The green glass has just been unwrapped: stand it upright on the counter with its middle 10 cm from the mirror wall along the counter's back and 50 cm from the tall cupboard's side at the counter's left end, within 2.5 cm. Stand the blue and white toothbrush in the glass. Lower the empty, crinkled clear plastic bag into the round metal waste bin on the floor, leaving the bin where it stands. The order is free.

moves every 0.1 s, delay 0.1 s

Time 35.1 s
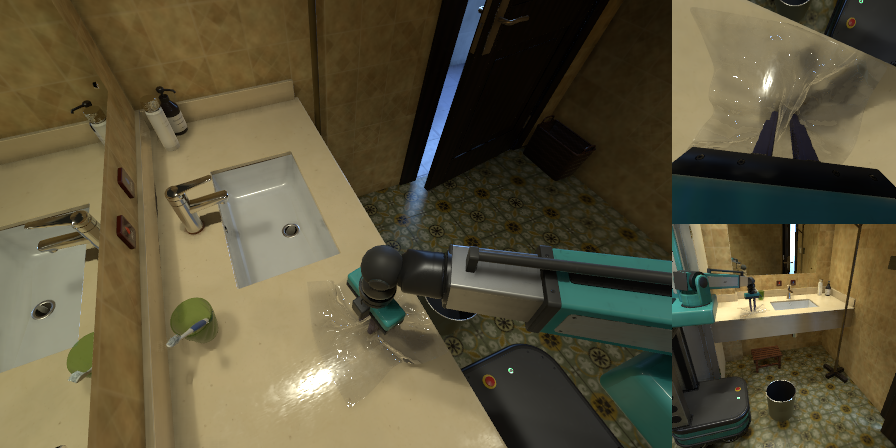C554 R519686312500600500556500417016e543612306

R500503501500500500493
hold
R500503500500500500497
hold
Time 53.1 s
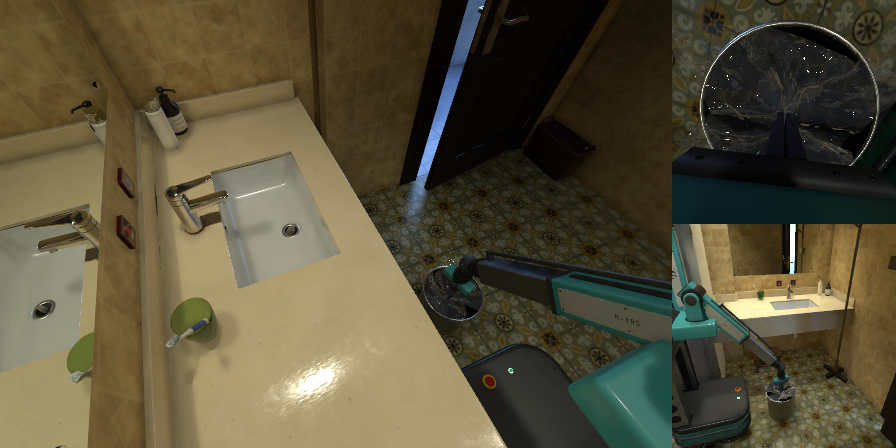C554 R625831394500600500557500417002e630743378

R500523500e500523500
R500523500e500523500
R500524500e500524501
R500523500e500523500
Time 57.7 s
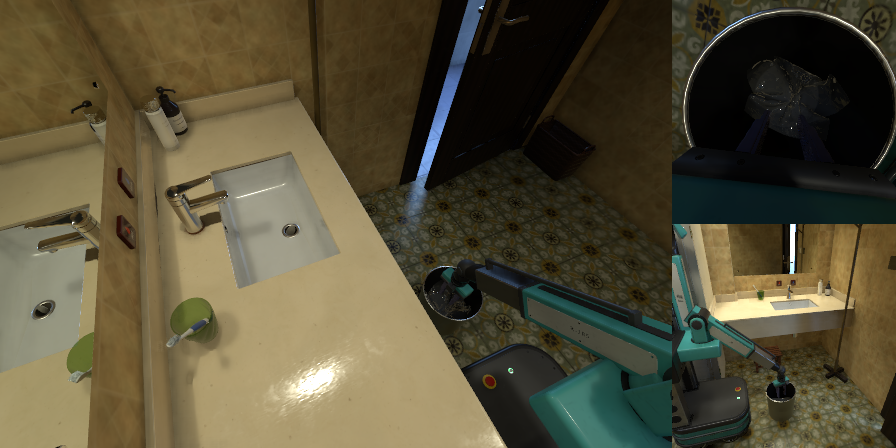C554 R625830394500600500556500417051e631743376

R500448501
R499451499
R499458498
R500466499
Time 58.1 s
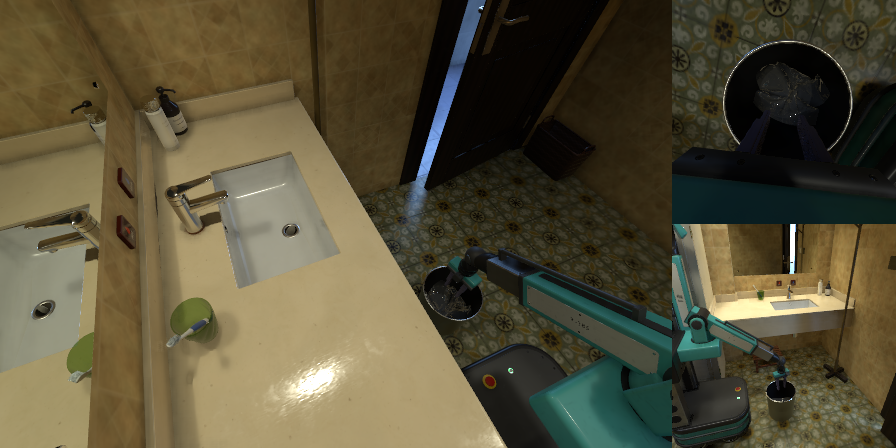C554 R625809394500600500556500417051e632724374

R500479500
hold
hold
hold
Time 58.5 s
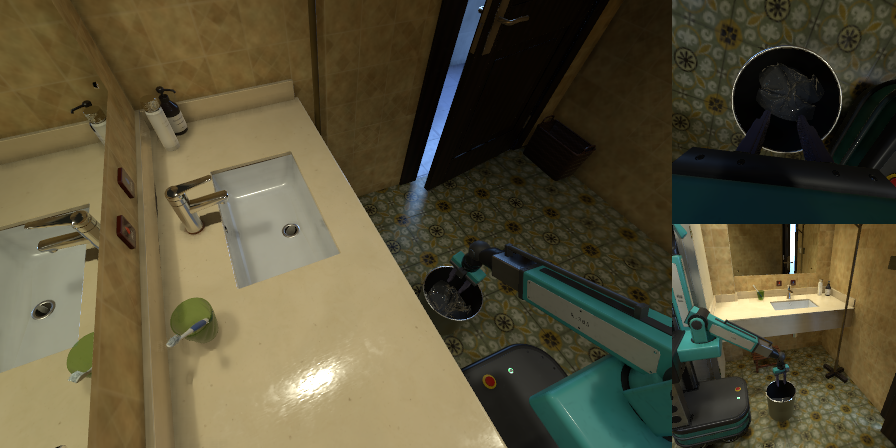C554 R625803394500600500556500417051e632719374

hold
hold
hold
hold
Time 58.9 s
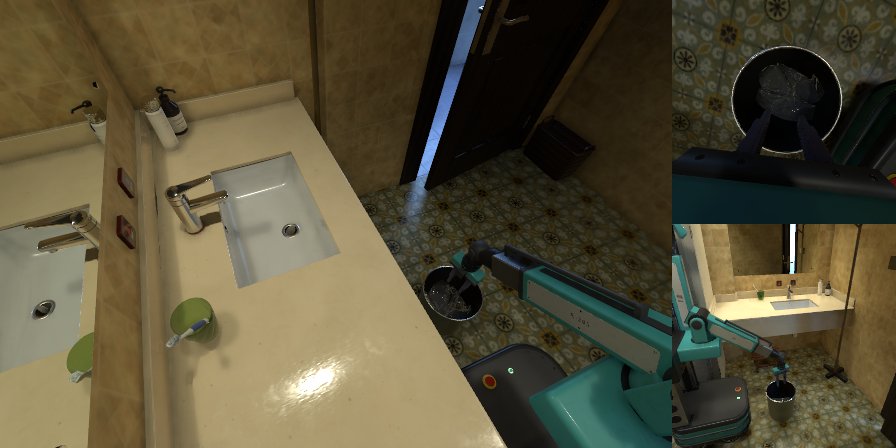C554 R625804394500600500556500417051e632719374

hold
hold
hold
hold
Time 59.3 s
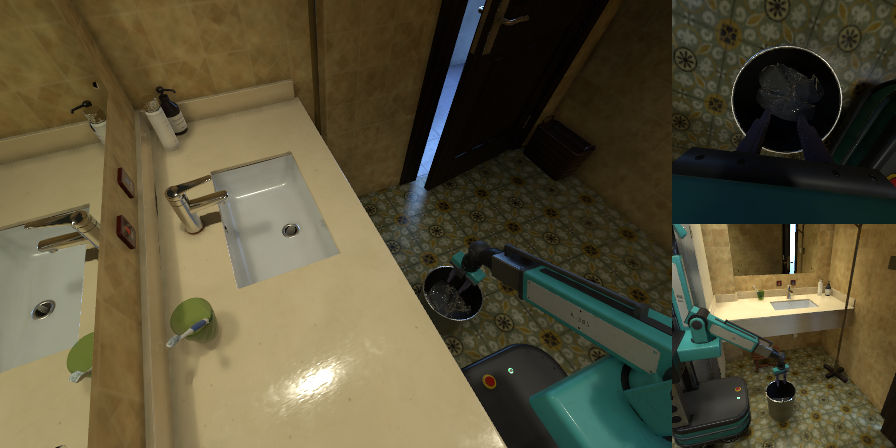C554 R625804394500600500556500417051e632719374

done
